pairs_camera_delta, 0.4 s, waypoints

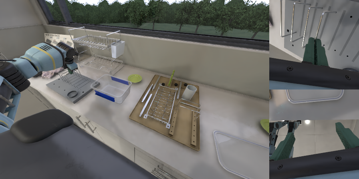R 455 194 147, 0 73 68, 97 18 -18, 90. L -500 -136 702, -41 48 77, 77 64 0, 3. Base. Head 26 43. Camera 1350, 0 -73 -68

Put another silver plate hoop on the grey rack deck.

R: position x=+0 y=+0 z=+0 | L: position x=+0 y=+8 z=+10 rotation rx=-0.2 ry=+0.2 rz=+0.4 grip=-3 | base forward=+0 left=+0 turn_left=+0.0
